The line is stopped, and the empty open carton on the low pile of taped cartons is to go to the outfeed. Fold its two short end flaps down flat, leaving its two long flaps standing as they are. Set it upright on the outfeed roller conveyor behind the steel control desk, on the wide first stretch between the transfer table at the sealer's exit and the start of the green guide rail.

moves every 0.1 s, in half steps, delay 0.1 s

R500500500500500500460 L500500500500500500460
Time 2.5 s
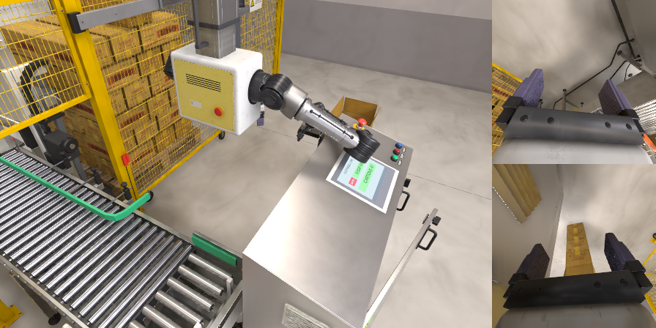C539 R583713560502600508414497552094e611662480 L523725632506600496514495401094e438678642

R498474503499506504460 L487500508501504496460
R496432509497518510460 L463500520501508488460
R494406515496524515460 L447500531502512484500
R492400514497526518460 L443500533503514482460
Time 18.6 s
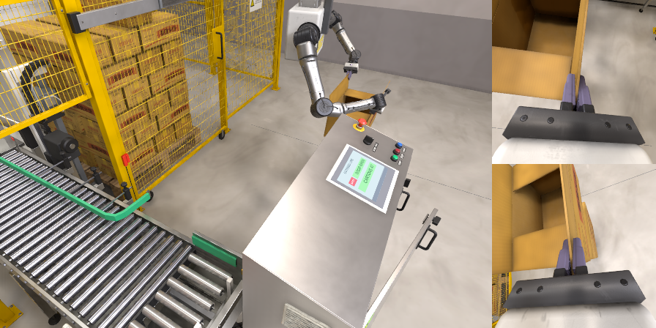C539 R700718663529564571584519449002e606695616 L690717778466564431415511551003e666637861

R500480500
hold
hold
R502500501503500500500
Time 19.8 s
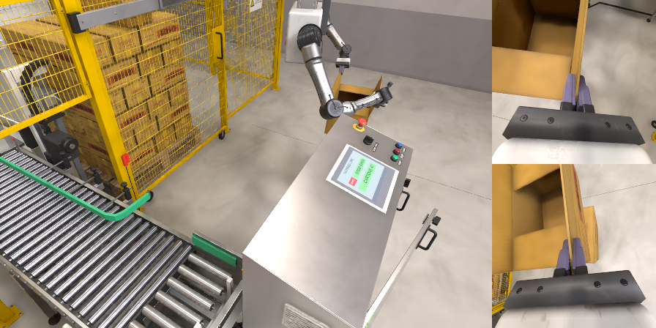C539 R704716674515564576592520465002e621694609 L672715784480564426407511535003e634635861

R501496498504500498500 B488469571
B486466576
B483465579
B480465581
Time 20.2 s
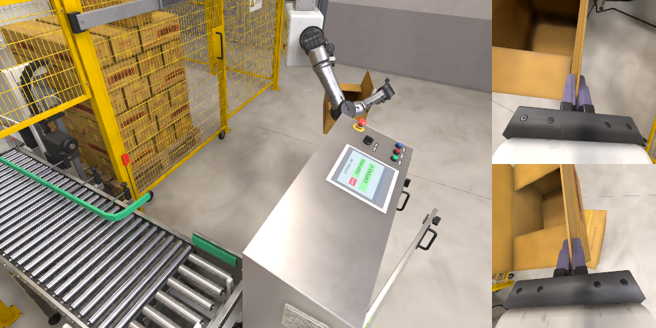C539 R703715687498563577597519487002e636694606 L648715788497565424402511513003e592635855

B478466581
B476468582
B475471579
B475473577
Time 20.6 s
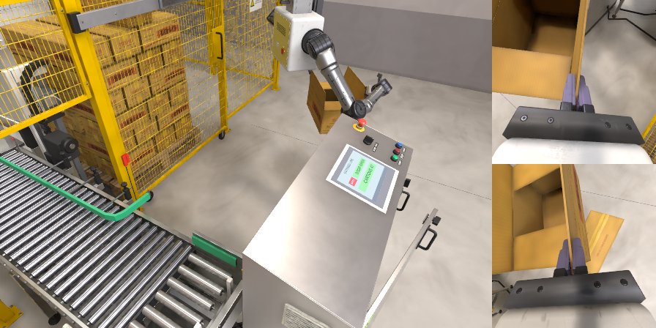C539 R695715700481564575598520508002e646694607 L620715787513565425401511492003e557635843

B475476573
B475480567
B477483561
B480486553
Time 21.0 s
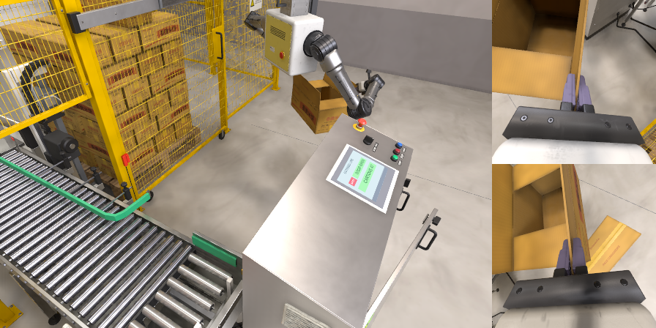C539 R681716715464563569593520530002e657694613 L587715782530565430405511469003e509635818

R504498501503500500500 L504500498497500500500 B482489545
R502498501 B485492536
B489495528
L502498501496500499500 B494497517
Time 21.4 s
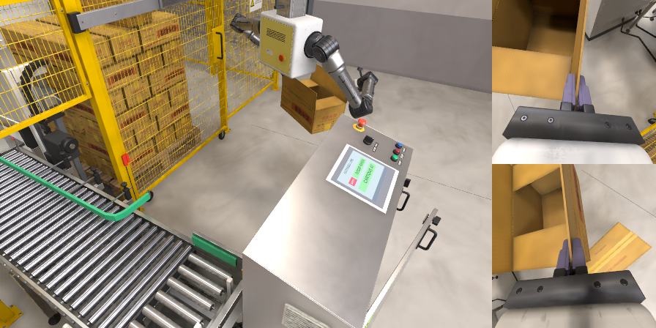C539 R672716721457564564589519541002e659694617 L571715777538565434410511459003e489635804

R503498502503502502500 B497498508
B499499503
B498500506
B497499511
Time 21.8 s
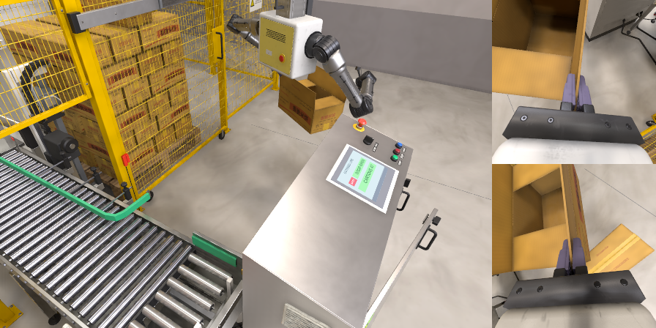C539 R671715723456564563588519542002e660694619 L569715777539564434410511457003e486636802

B495497517
B493497521
B491497526
B489496531
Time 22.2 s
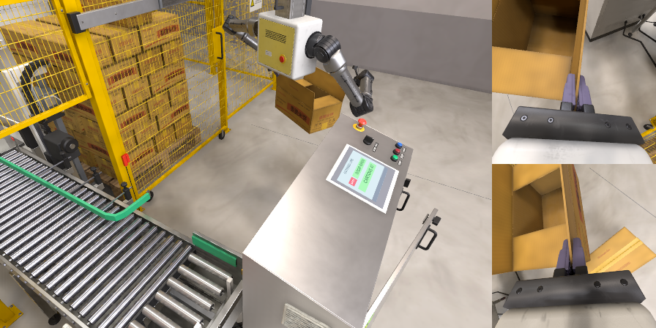C539 R665716727452564560586520548002e661694622 L561715774543564437413511451003e476636795

R500498500506502502500 B487495536
B485494540
R500498500 B482494544
B478495549
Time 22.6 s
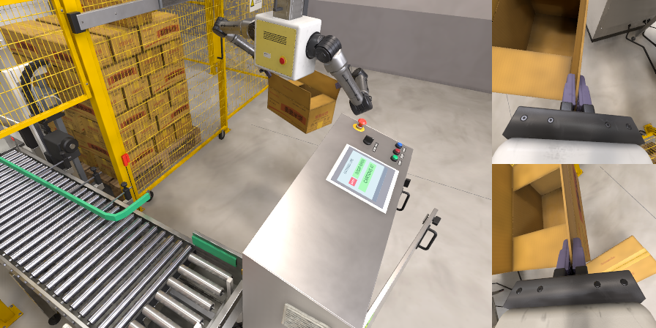C539 R654715733445564554580519558002e662694628 L545715768550565443420511442003e459635778

B475495553
B472494557
B468495560
L501500498495498496500 B464496563
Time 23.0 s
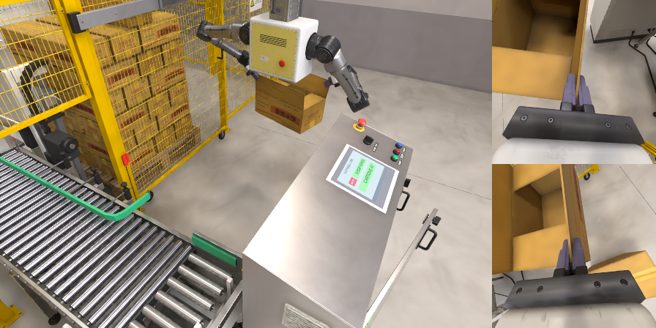C539 R634715738437564544569519570002e659694637 L520715754559565452431511429003e434635750

B460497567
B457500570
L501498498 B453502573
R497498500505500504500 B449504576
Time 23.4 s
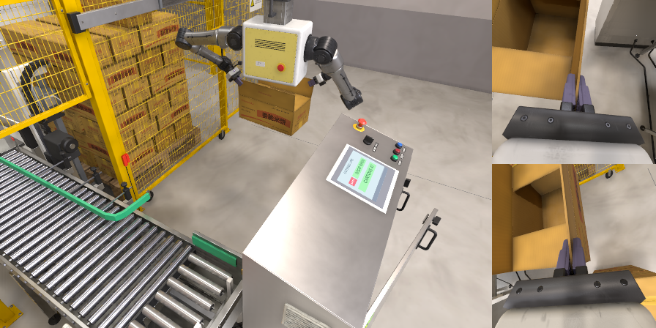C539 R604715739429564530553519583002e650694644 L489715731568564466447511416003e406635708

L501500496495500496500 B446508579
R500498497503502502500 L500500497 B443513580
L499498502497500498500 B441516582
B439520584
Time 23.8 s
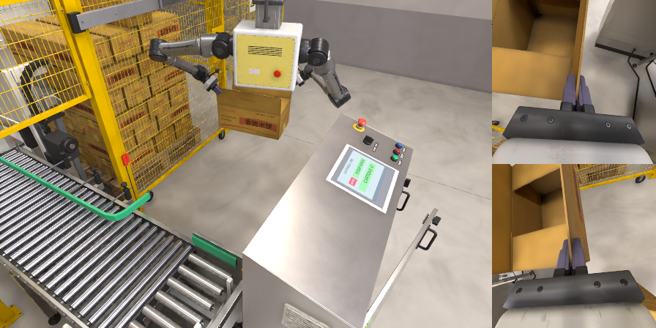C539 R570715732425564515534519592002e637694648 L459715700574564480466511407003e385636668

L502500497 B439525585
B439530586
L498498499497500498500 B440535587
B441539588
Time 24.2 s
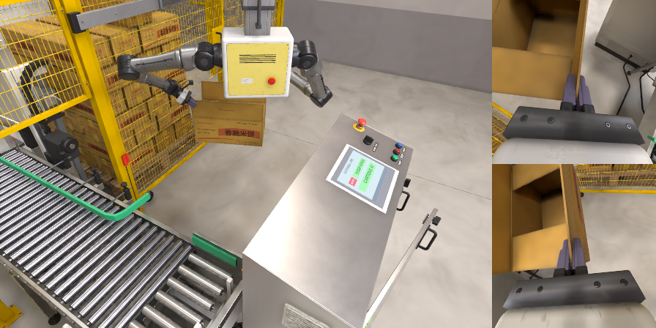C539 R518715711423564493506519598002e604694650 L421715649577564502494510401003e359636589

B443543587
B446547587
R500498503502502504500 B450550587
B455552587
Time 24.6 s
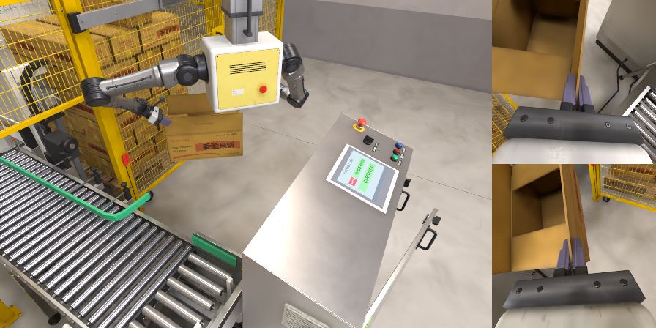C539 R470715682428564473480518596002e569694646 L393715597573564522520510403003e348636523

R500498503500502503500 B459553586
B463554585
L501500498498500499500 B468554583
B473554581
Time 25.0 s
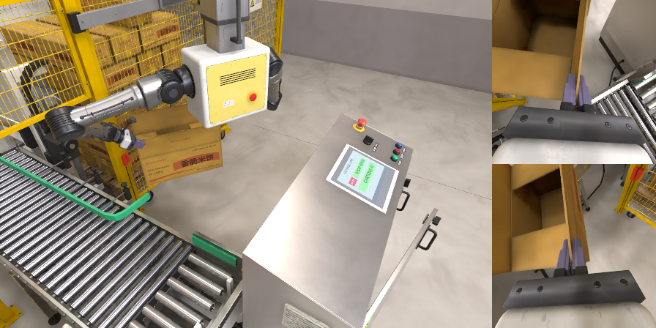C539 R431716652436564458459519589002e540694640 L375715551567564538542510410003e347636477

R502498501500502503500 B478552579
B482550577
B487548574
B490545571
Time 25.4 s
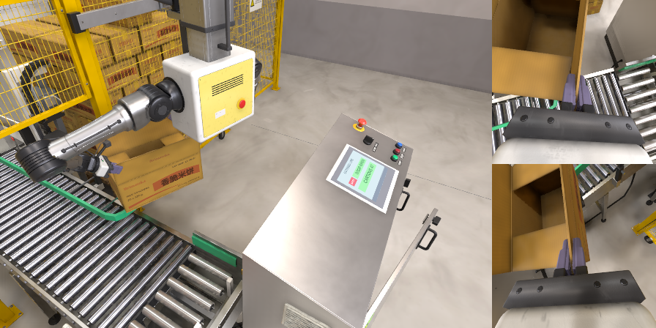C539 R390716611449564442437518576002e493694626 L362715500555564554564510423003e357636414

B492541568
R503500502500502500500 B495538565
B498534561
L498498503500500500500 B500531558
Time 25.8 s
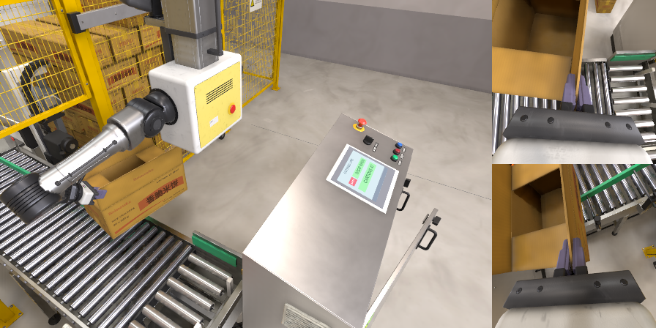C539 R364715579461564434424518562002e463694615 L358715465543564563577510437003e371636379

L500500503 B501527554
L502500501500500500500 B502524550
B502521545
B502518541
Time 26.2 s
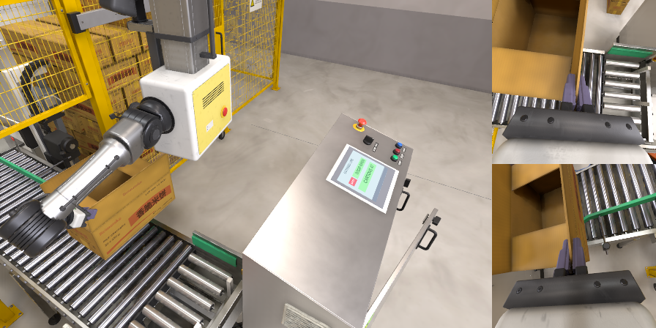C539 R348715555472564429415518550002e440694605 L359715441533564569586510450003e385636358

L503500500500500500500 B503515537
B503513533
L499500502 B503511528
R502500501498502499500 B503508523
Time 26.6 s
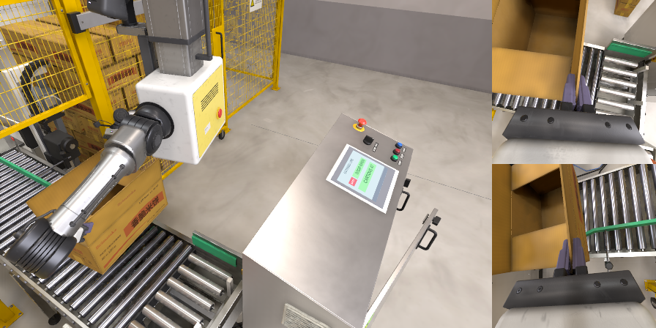C539 R339715539479564426411518541002e426694598 L362715427525564572591510459003e396635347

R499498502 B502506518
B501504513
B500503508
R499498502497502500500
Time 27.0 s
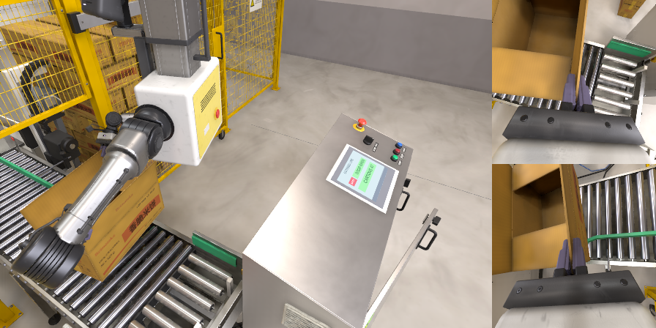C539 R336715532482564425409519537002e420694595 L364715421522564573592510463003e401636343

hold
R499498502
hold
hold
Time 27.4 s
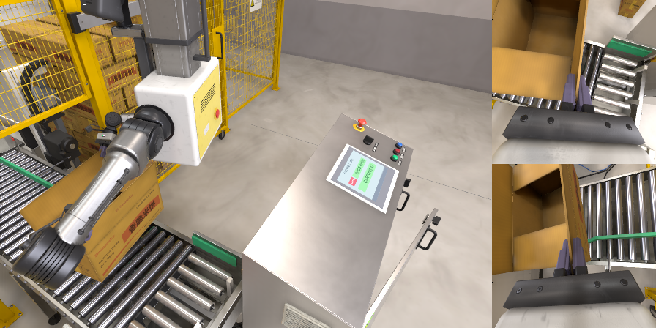C539 R336715532482563425409519537002e420694595 L364715421522565573592510463003e401635343

L500498500503500500500
hold
R500500500497502500500
L500500500
hold
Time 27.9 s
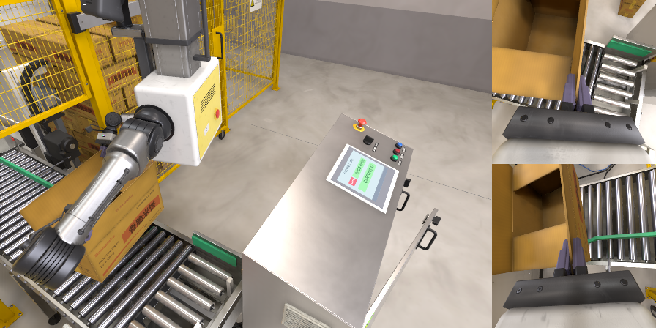C539 R336715532483563425409519537002e421694595 L364715421522565573592511462003e401635343

R504500495 L501500496
R525504473497506500500 L504504468501504498500
R546510447497512500500 L506508438501510498500
R557512433497514500500 L510510423500512500500
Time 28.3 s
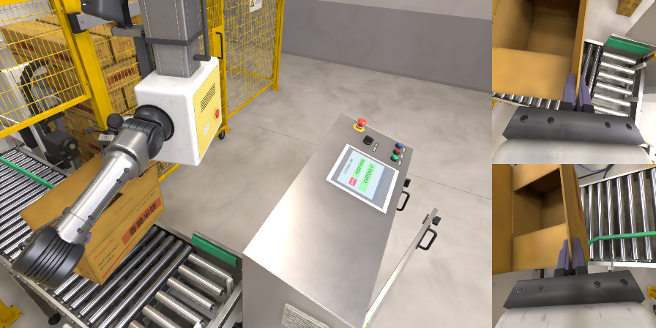C539 R341717527480564426411520541002e425697594 L365716414526564572590511459003e401633342

R557508433496512502500 L512510424500510500500
R556508434496512502500 L509512427500510500500
R556514437497512500500 L508516432500510500500
R540528453497508500500 L506530448500508500500
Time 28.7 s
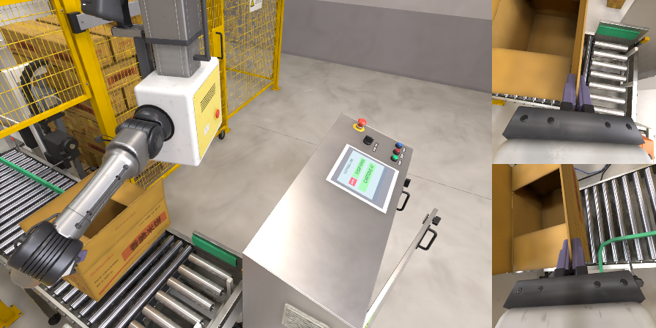C539 R353720513472564428415519549002e435703588 L367719398532564570586511451003e402629341

R523544472497506500500 L503548470
R510560490 L501562488
R504570498 L501570498501500498500
R500574500 L500574500
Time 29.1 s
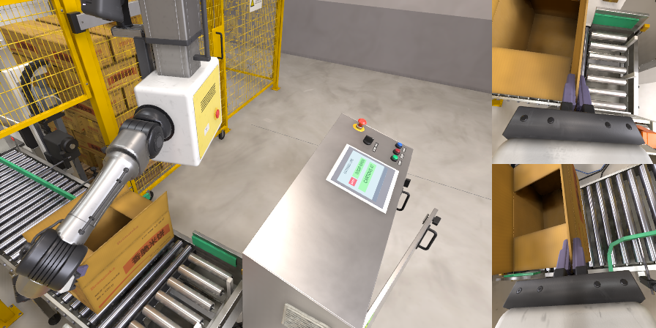C539 R357732509471563428416520551003e440705584 L367731394534564569585511448003e402640343

R499570502 L499570502
R499556502 L499556502
R500542500e504506485 L500542500
R500528500e502506487 L500528500
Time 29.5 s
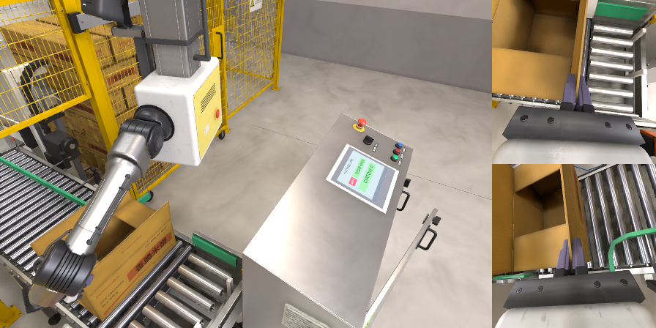C539 R357744509471563428416520551002e441707582 L367744394534564569585511449003e402652347

R500518500e502504491 L500518500
R499510502e501502496 L500510500
L500504500
hold
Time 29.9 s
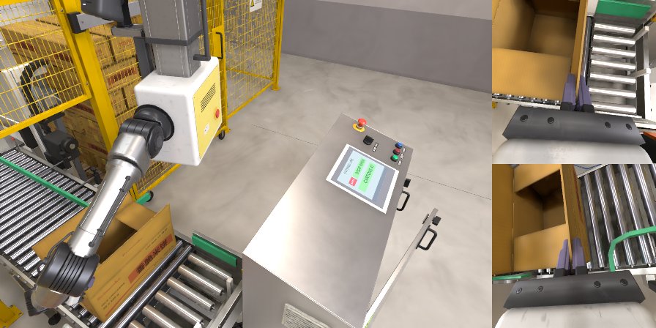C539 R356746509471563428416520551002e441707581 L367746394534564569585511449003e402654347

R503504500
R502500501497502500500 L500500500501500498500
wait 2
R500500500499500502500
hold
R500500500499502502500
hold
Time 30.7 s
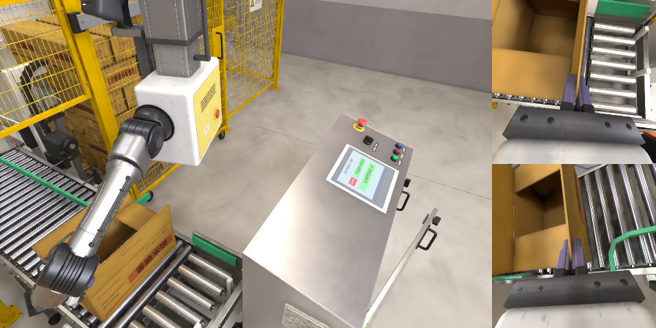C539 R356746509471563428416521551002e441707581 L367746394534564569585511448003e402654348

L500500500
R500500500497502500519 L500500500501500498519
R500500500500500500500 L500500500500500500500
hold
hold
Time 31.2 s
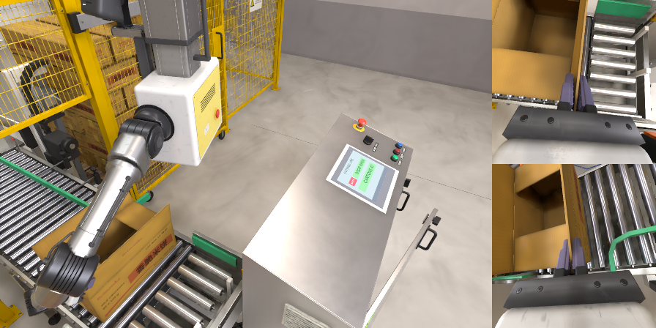C539 R356746509471563427416521551005e441707581 L367746394534564569585511448012e402654348

hold
hold
R500500500500500500540 L500500500500500500540
R504490505502500501540 L498490493499500502540
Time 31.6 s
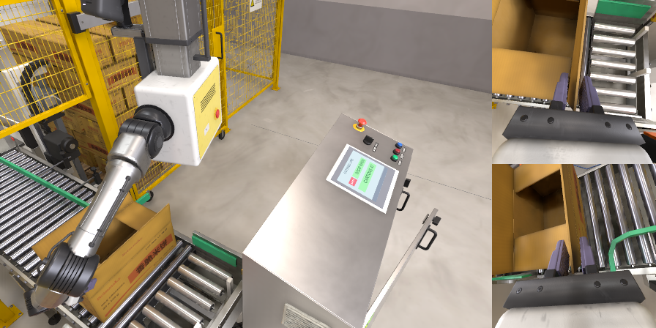C539 R356746509471563428416521551030e441707581 L367746394534564569585511448030e402654348

R506472515503498502540 L494472485497500500540
R509456522502498501540 L491456478497498500540
R508450523500500500540 L490448480500498500540
R509444519500500500537 L491442478500500500537
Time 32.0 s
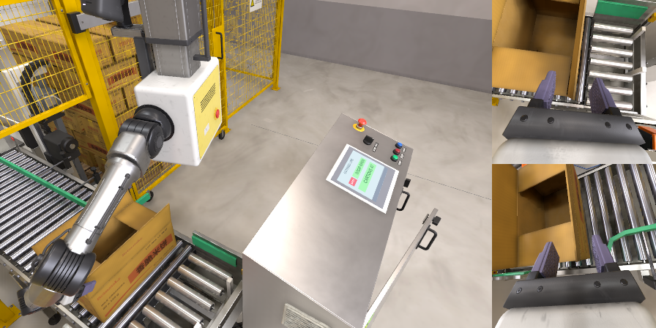C539 R358738513471563428416519551066e443705586 L365738391533565569585511449066e402646345

R507436518 L493436482
R505428516500500500500 L492428484
R505426514 L492424487
R504444508 L494442491
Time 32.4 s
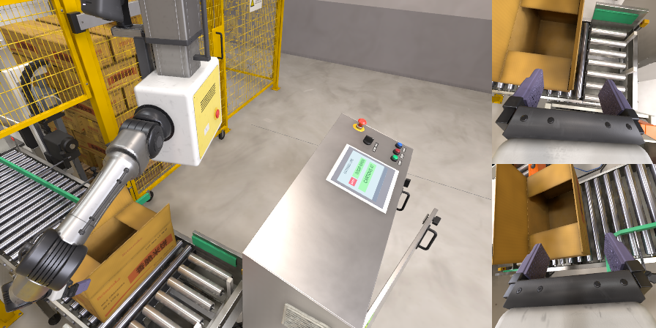C539 R360725516471563428416519551094e443703591 L364725387533565568585511449094e402636342

R502474504 L498474496
hold
R500500500
hold
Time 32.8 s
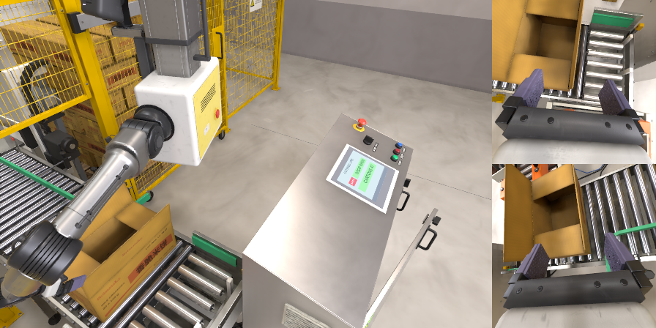C539 R360720517471563428416519551094e442701593 L364719387533565569585511449094e402629341

hold
hold
hold
hold
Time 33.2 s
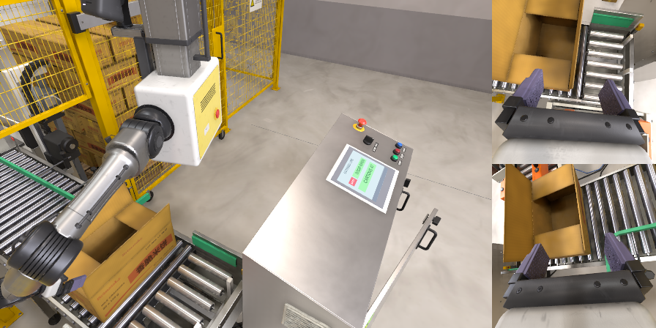C539 R360720517471563428416519551094e442701593 L364719387533565569585511449094e402629341

hold
hold
hold
hold
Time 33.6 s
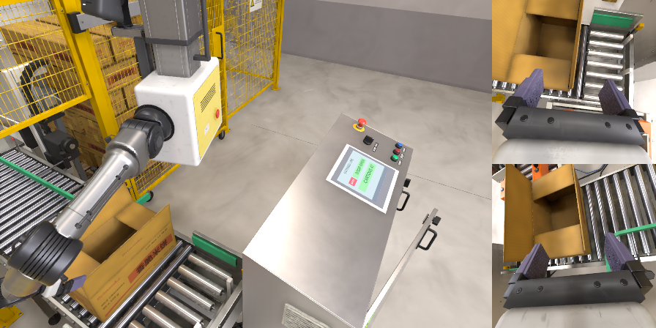C539 R360720517471563428416519551094e442701593 L364719387533565569585511449094e402630341

done
